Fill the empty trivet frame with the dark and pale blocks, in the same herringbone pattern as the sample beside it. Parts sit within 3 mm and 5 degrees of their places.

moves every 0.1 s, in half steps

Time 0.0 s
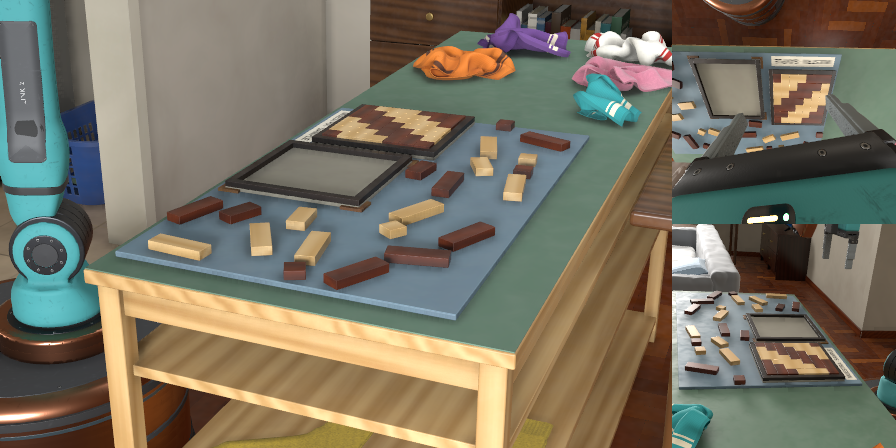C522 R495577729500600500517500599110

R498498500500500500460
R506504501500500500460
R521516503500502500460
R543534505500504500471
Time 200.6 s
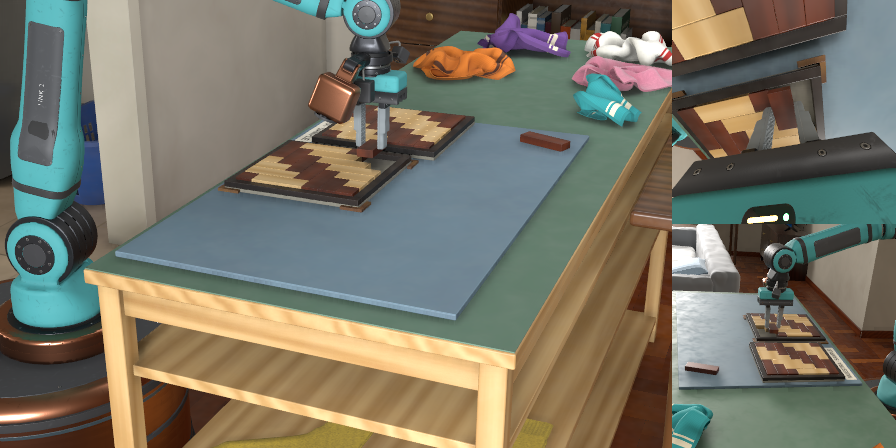C522 R515641685500600500592500460029

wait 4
R499504498
R499512498
R499514498
R497512499
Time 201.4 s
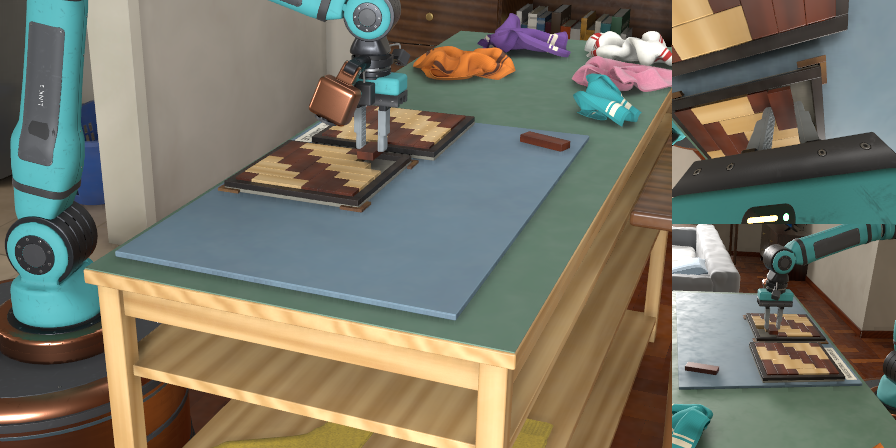C522 R515643685500600500592500460029

R492506497
R488502497
hold
R492498497
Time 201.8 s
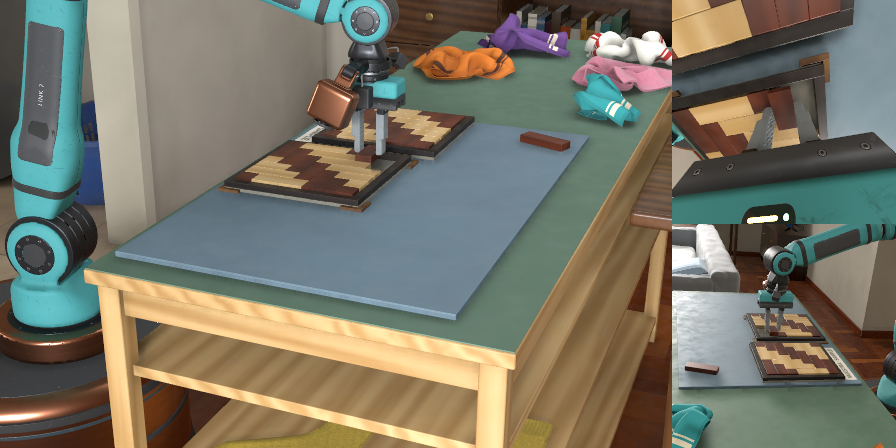C522 R514644685500600500592500460029

R495498498
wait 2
R497500499496500502500
R500500500493500503500
R500502500487500506500
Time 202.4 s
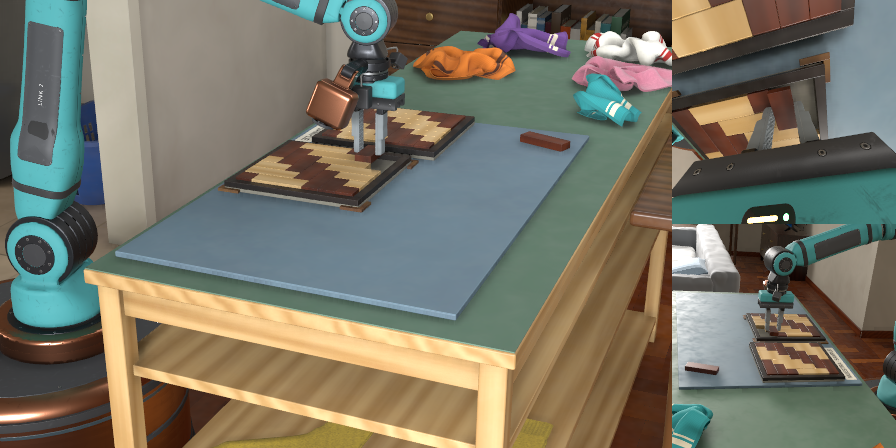C522 R514644685500600499592500460029

R501502502485500506500
R501502502487500506500
R499502503
R498502501502500499500
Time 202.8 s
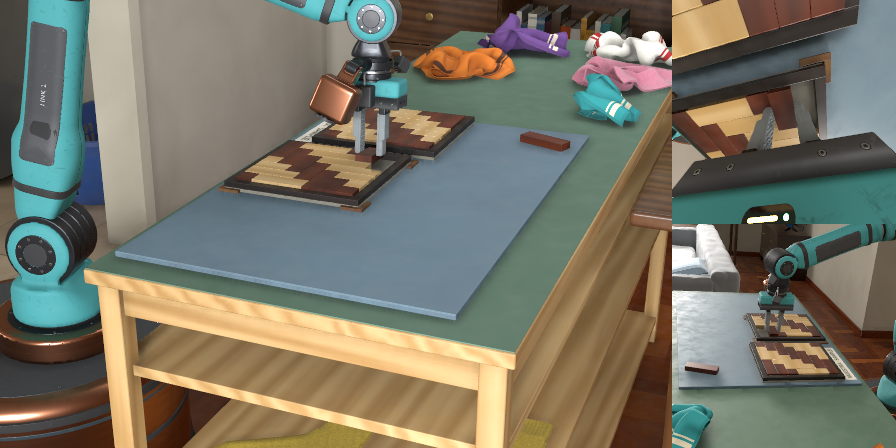C522 R514644685497600493591500460029

R498502501509500496500
R497502499513500494500
R497502499513500494500
R497502499509500496500
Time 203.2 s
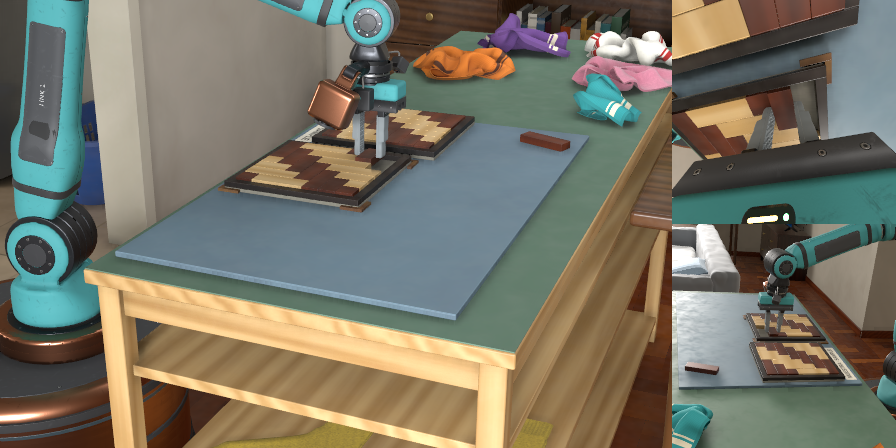C522 R514645685499600498591500460029

hold
hold
hold
R498498501500500500516
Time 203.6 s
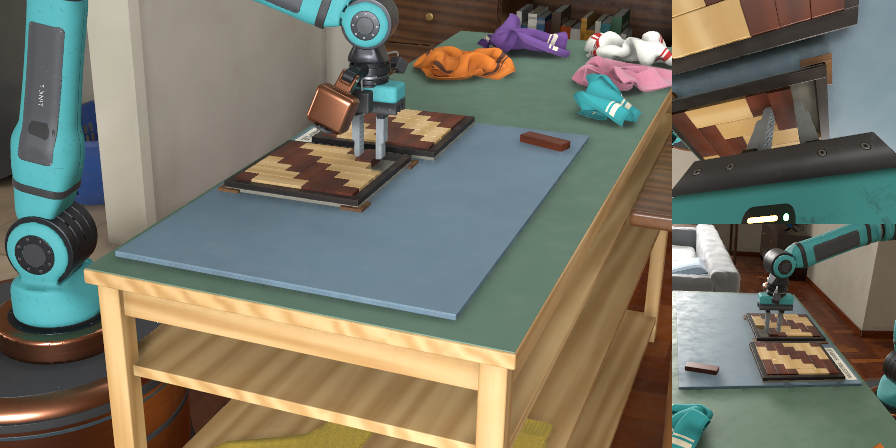C522 R514645685500600500592500460029

hold
hold
hold
R500496500
R498486501
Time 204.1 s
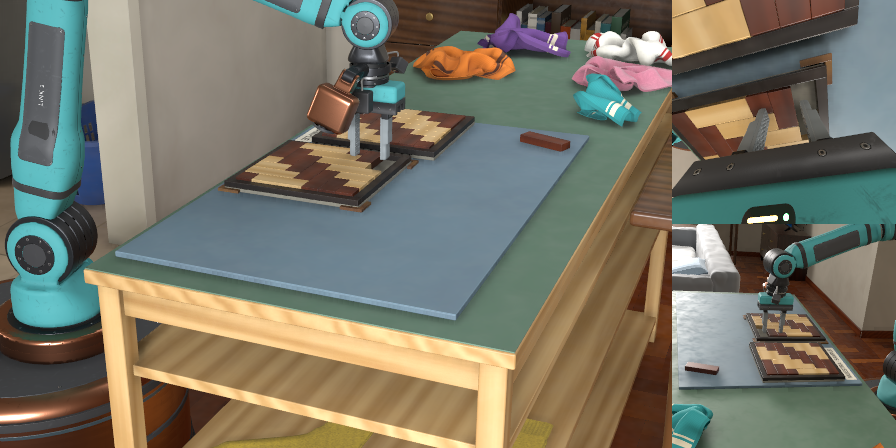C522 R514645685500600500592500460045

R501474502500498500500
R514464507500490500500
R532462512500482500500
R557468521500470500500
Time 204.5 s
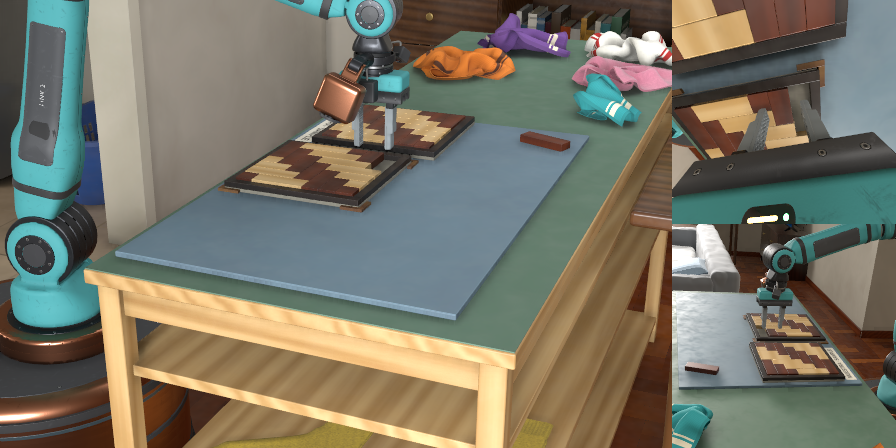C522 R517640686500600500594500465045

R578474529500460500500
R598484537500454500500
R610492543500452500500
R619496546502452498500
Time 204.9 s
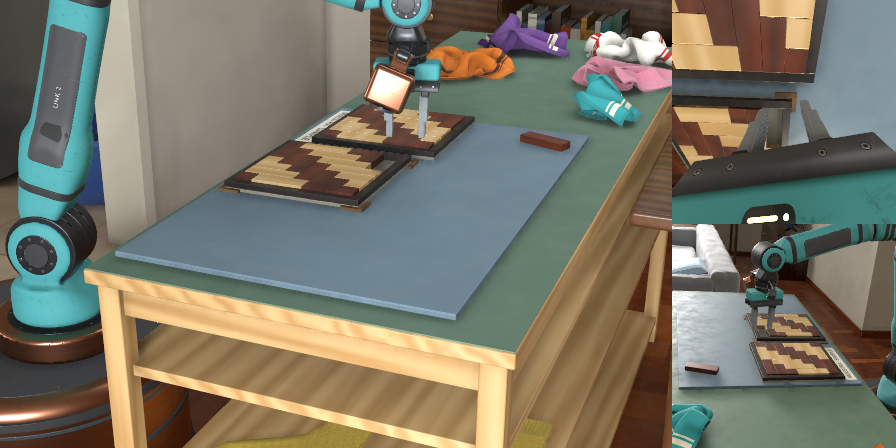C522 R532638692499600500599501489045

R622498546502452498500
R622498546502450498500
R623498546500450500500
R624498545500452498500
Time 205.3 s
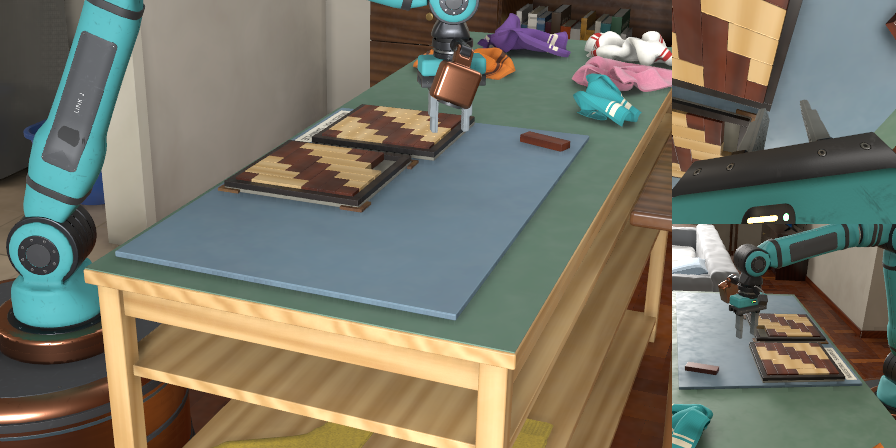C522 R552638699499600500599501516045

R623498546500452498500
R623498546500452498500
R624498547501452498500
R623500547500452500500
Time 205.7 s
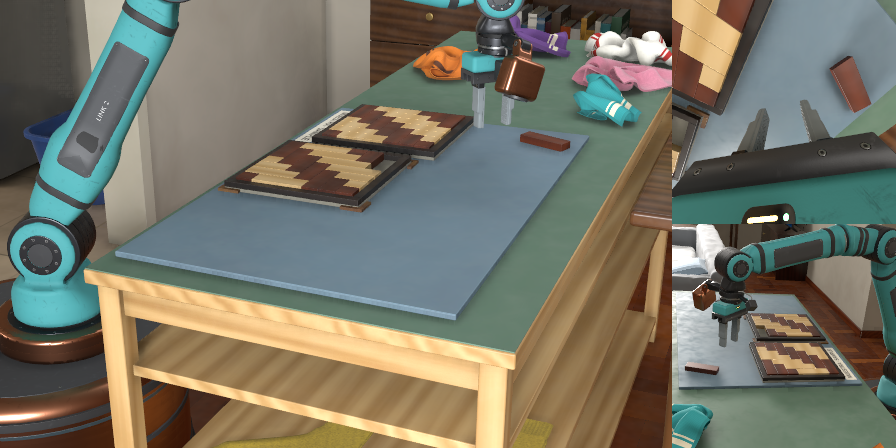C522 R572638706500600500591500541045

R623504544501452498500
R611510541501452498500
R597514535501452498500
R576518527501458498500
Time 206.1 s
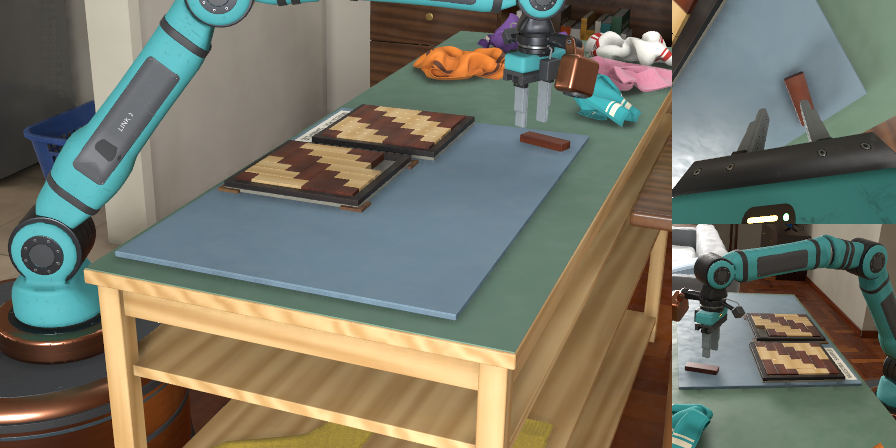C522 R589640712500600499577500564045

R554520519501468498500
R530516511501480498500
hold
R503500503
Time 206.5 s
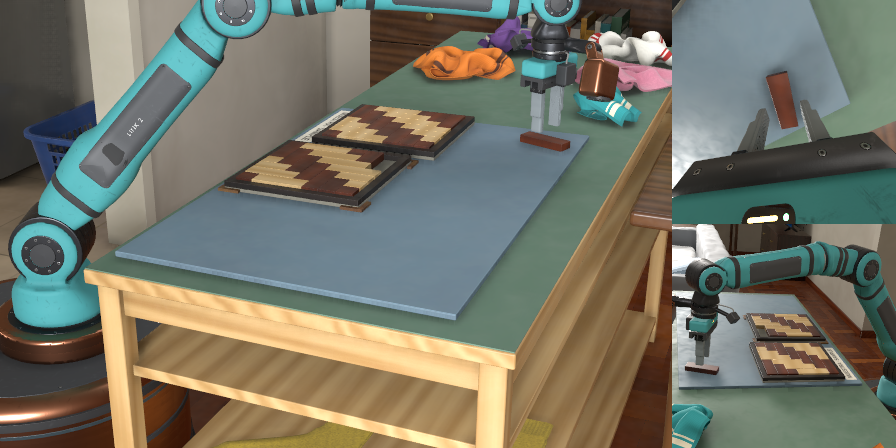C522 R595643714500600500569500572045

hold
hold
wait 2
R497498497
hold
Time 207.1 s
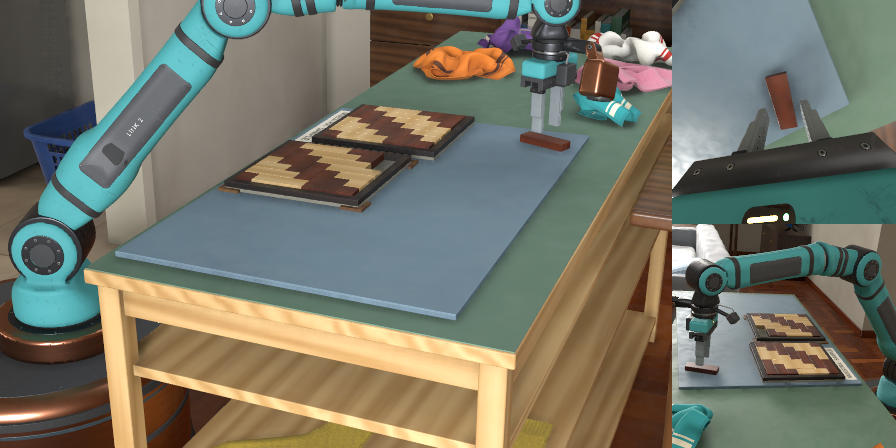C522 R595643715500600500569500572045

hold
R497498497
hold
hold
R499496499
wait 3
R497510500
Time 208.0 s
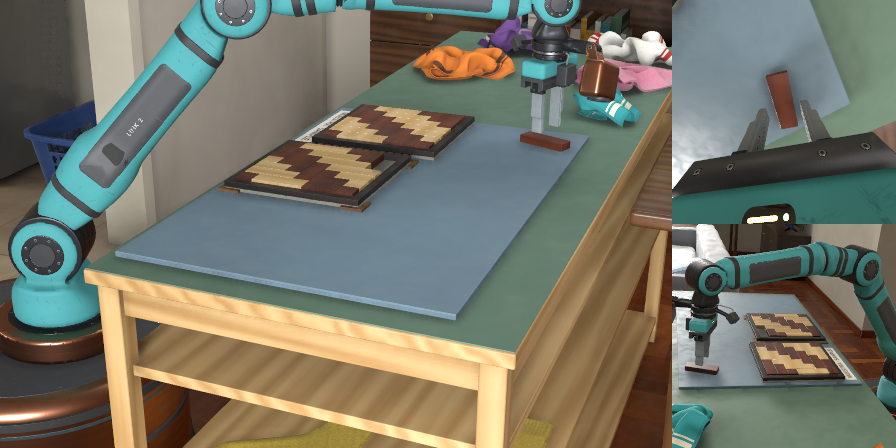C522 R595643714500600500569500572045

R497520500
R497528500
R497524500
R499516499
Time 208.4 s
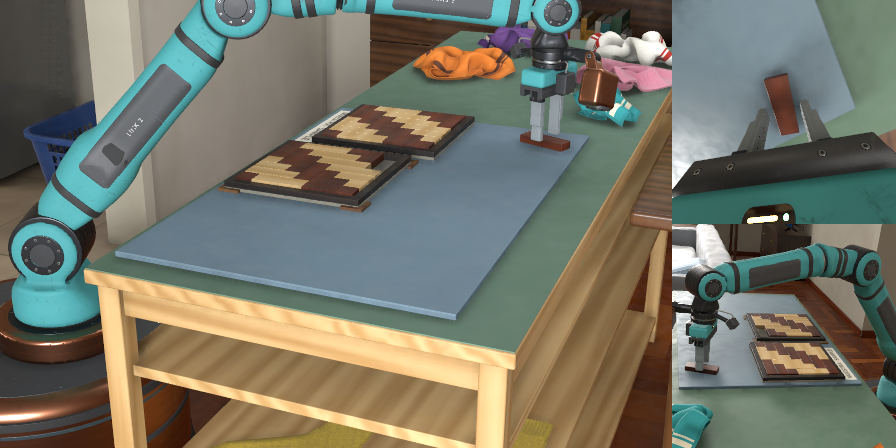C522 R595647714500600500569500572045

hold
hold
hold
hold
R497496500500500500460
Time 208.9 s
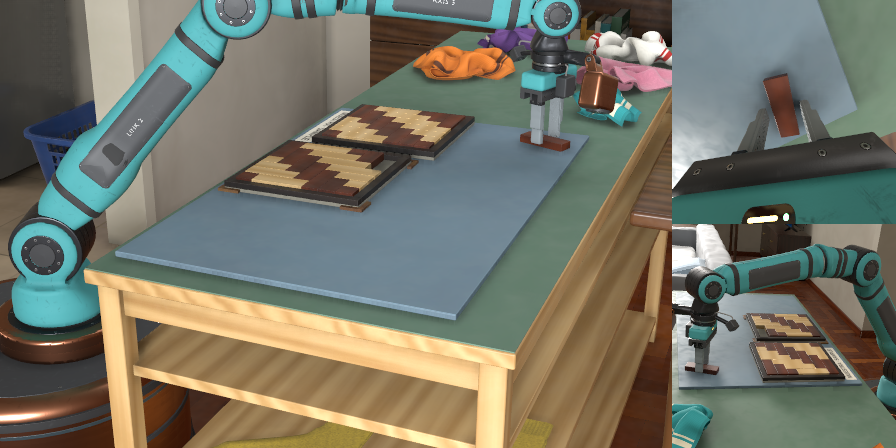C522 R595648714500600500569500572045

R497496500500500500460
R497496500500500500470
hold
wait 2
R499484499
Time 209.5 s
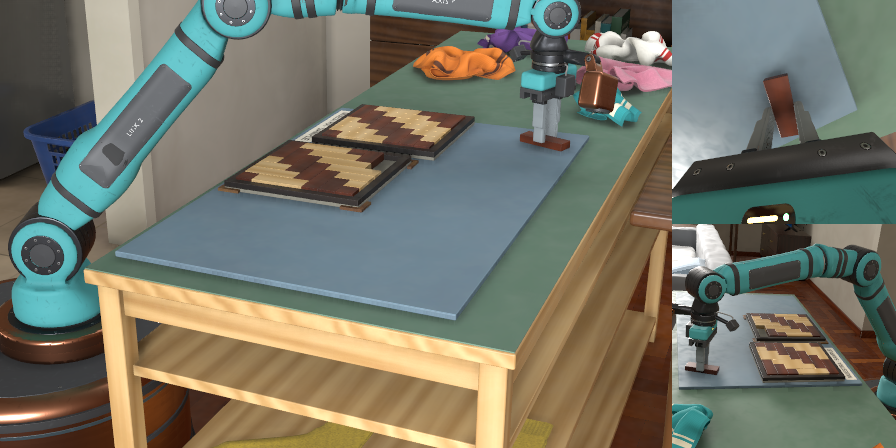C522 R595648714500600500569500572029

R496470498500502500500
R485454493500508500500
R466446485500518500500
R444448474500530500500
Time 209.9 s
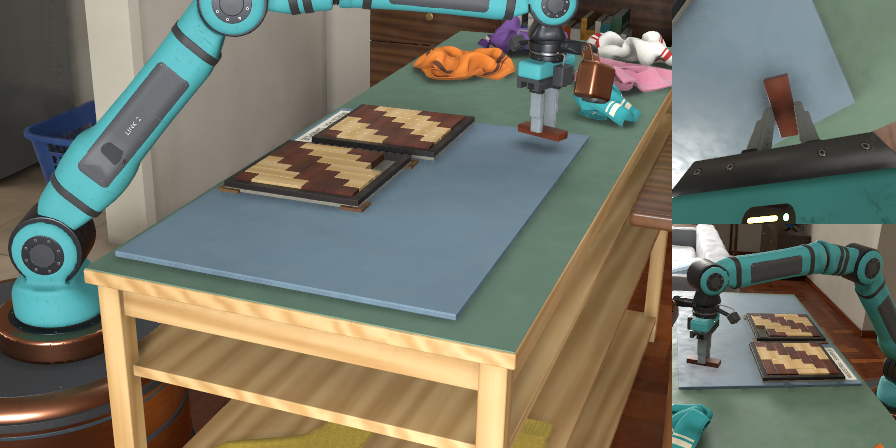C522 R592642713500600500573500568029

R423458464500540500500
R404474454500546500500
R393486448500548500500
R385492444500548500500
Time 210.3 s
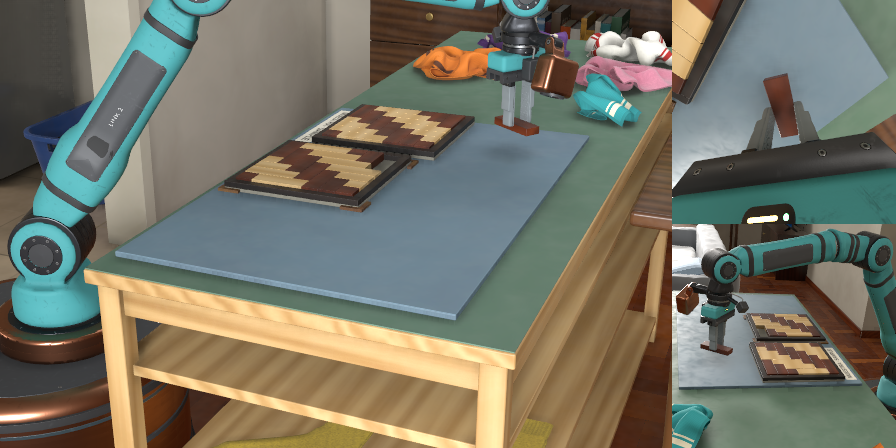C522 R578638706500600500587500549029

R384494444499548502500
R383496444499548502500
R382498445499548502500
R382498445500548500500
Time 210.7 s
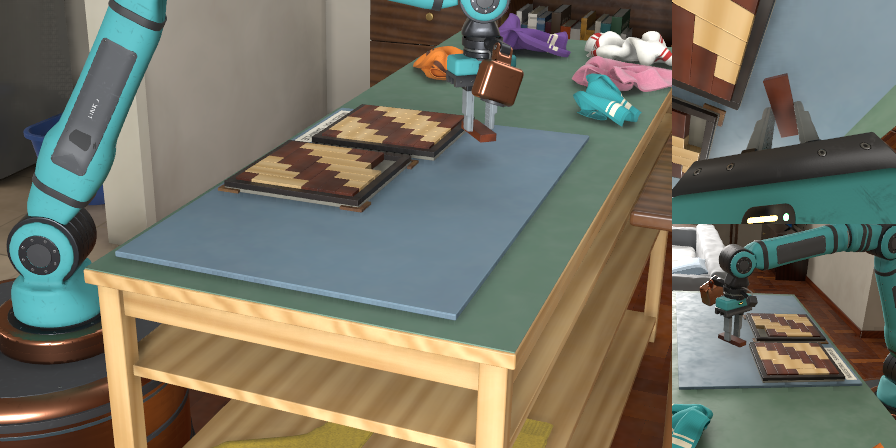C522 R562638699500600500596500527029

R381496443500548500500
R383496445500548500500
R383496445500548502500
R382498447500550502500
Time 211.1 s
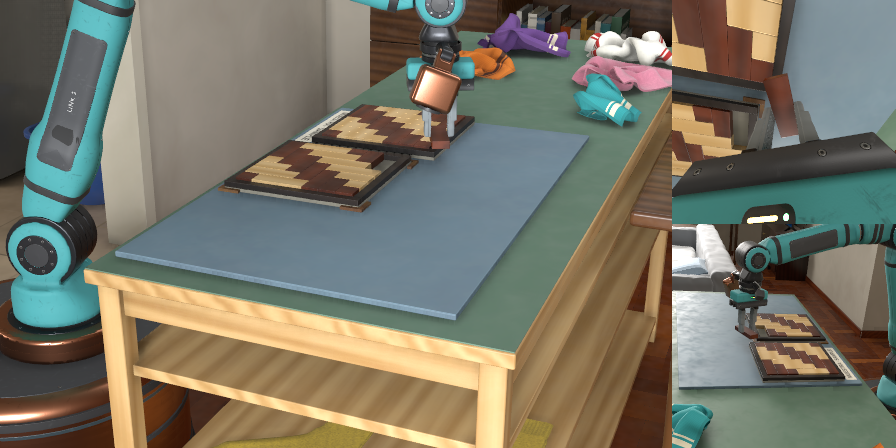C522 R542638689500600501600500498029

R385500447498550502500
R393504450498548500500
R406508456498546500500
R426514466500540500500
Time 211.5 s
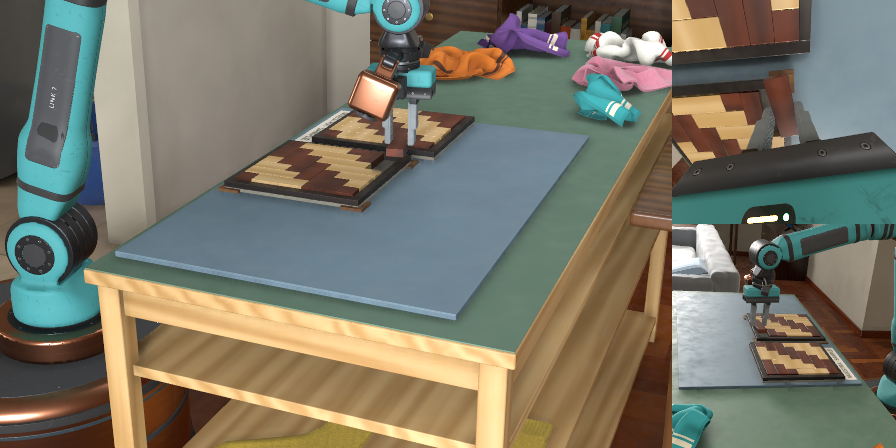C522 R525639681501600500596499471029

R446514475501532502500
R468512485501520502500
hold
R493500499498504501500
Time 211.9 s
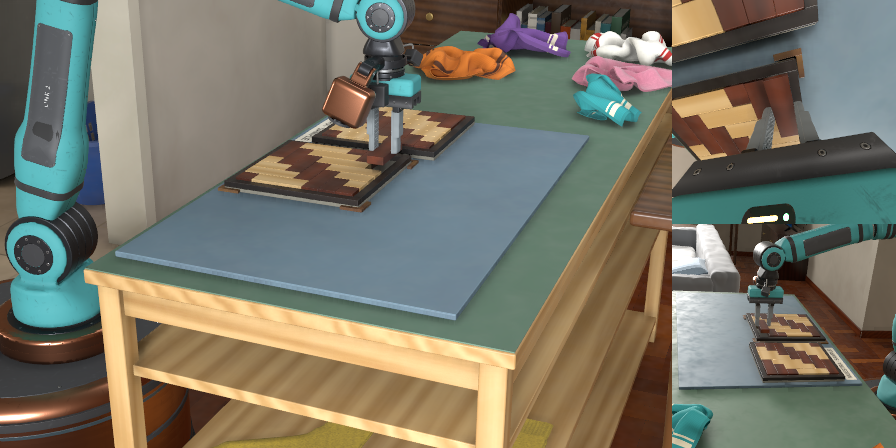C522 R520641679500600500592500460029

hold
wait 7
R499498503
hold
hold
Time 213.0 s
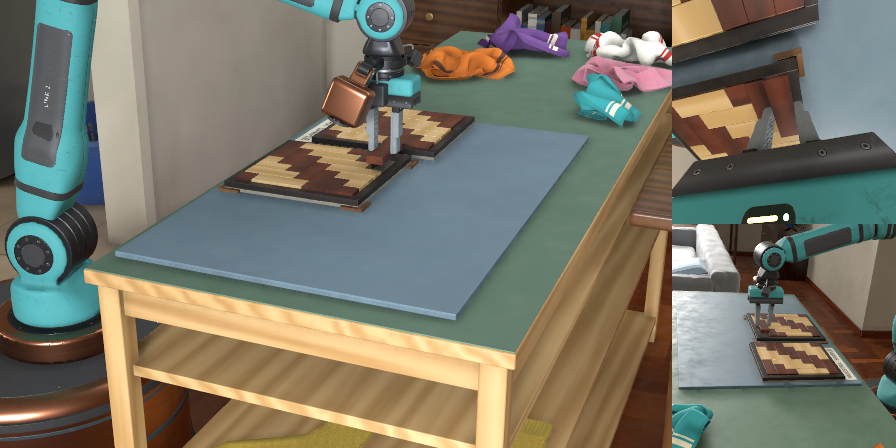C522 R520641679500600500592500460029

R498504501
R500510500
R500514500
R498512501
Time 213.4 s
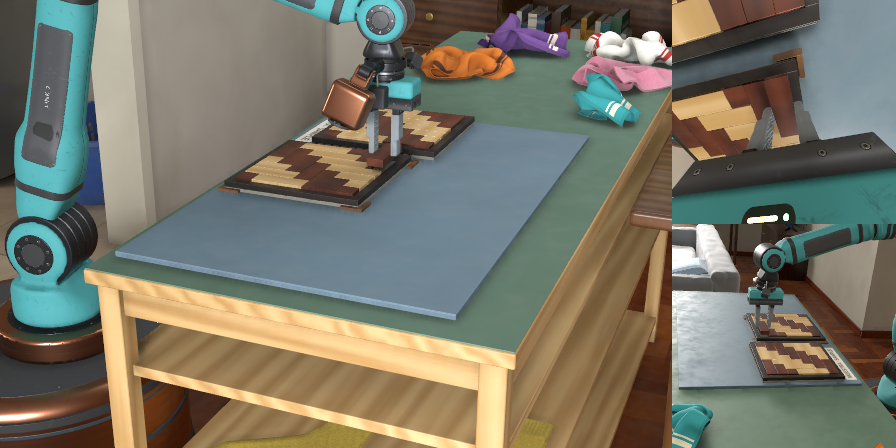C522 R520642679500600500592500460029

R493506499
R488502499
R488498497
hold
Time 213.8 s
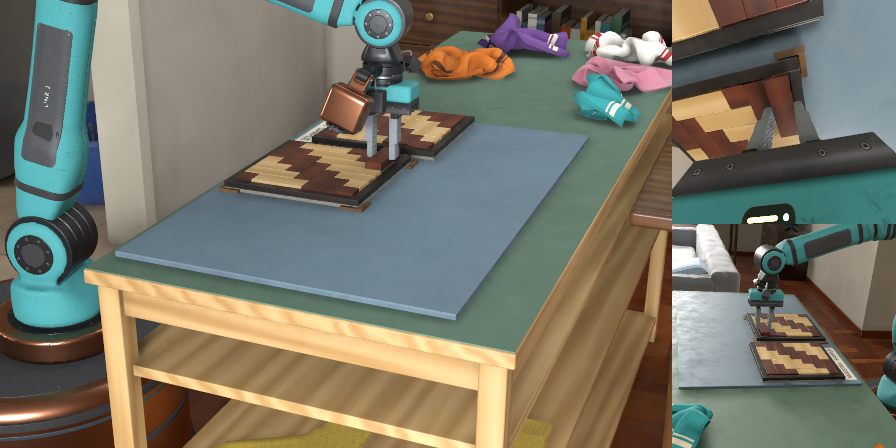C522 R519644679500600500592500460029

hold
R496498500
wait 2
R498498501499500503500
R499500503496500502500
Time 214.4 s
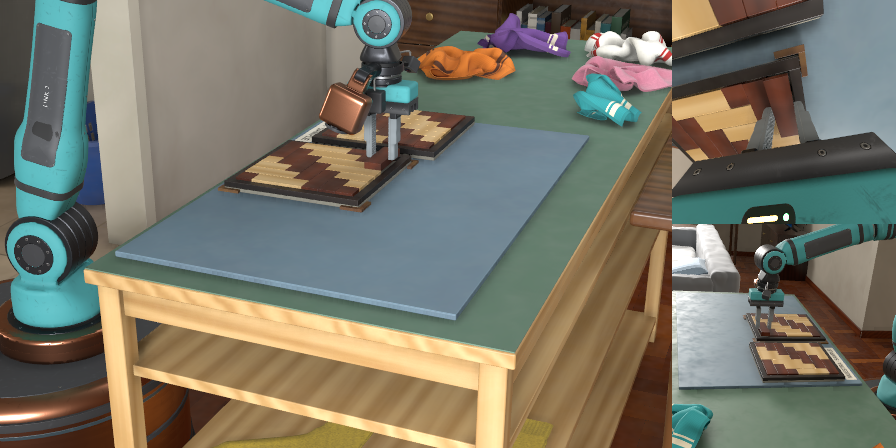C522 R519644678500600500592500460029

R500500504493500503500
R500502504491500504500
hold
R501502502
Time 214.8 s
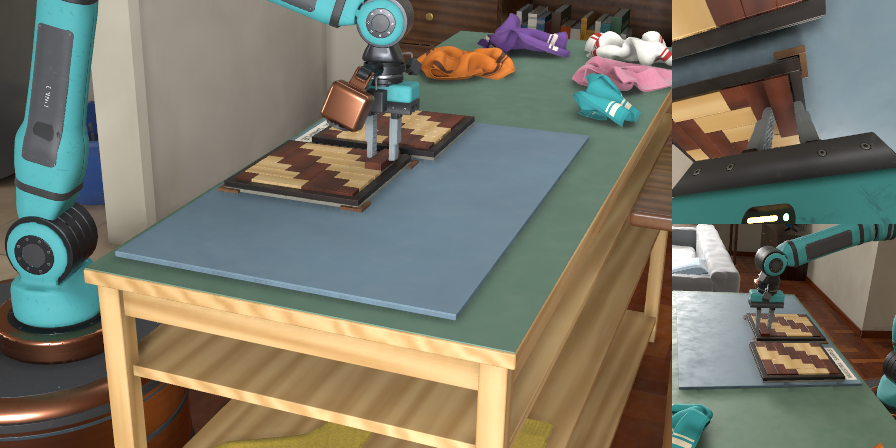C522 R519644679498600495592500460029

R500502500502500499500
R500504500505500497500
R500504500507500497500
R498504501507500497500
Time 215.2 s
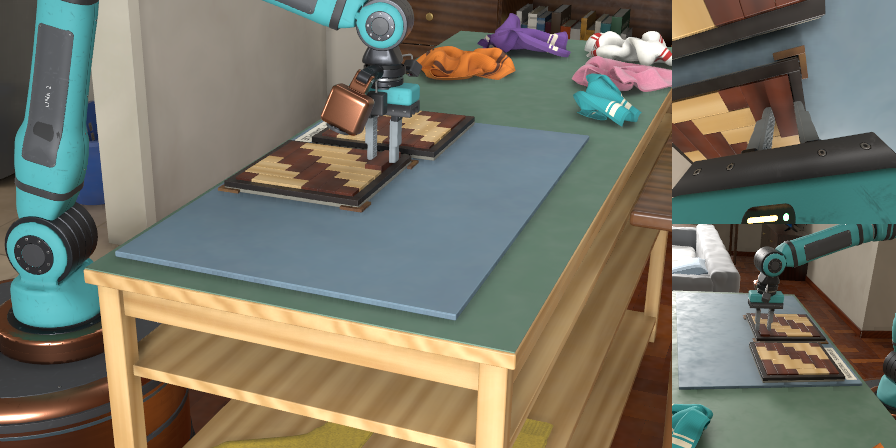C522 R520645679499600498592500460029

R498500501505500498500
hold
hold
hold
R499498503502500499540
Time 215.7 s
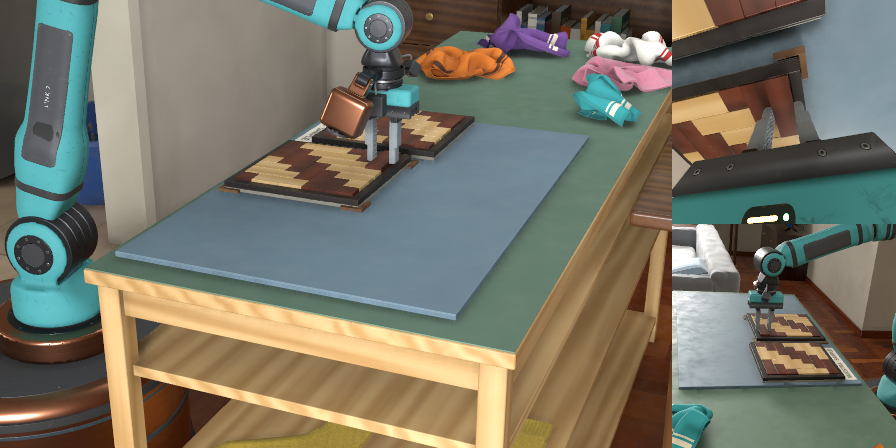C522 R520645679500600500592500460029

R499498503502500499540
R498498501500500500534
hold
hold
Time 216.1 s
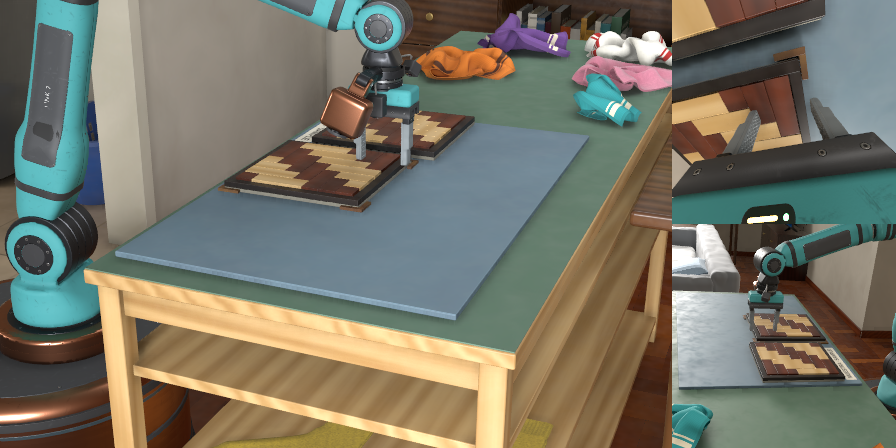C522 R520645679500600500592500460071

hold
R498490501
R498478501
R495464502
R487458506
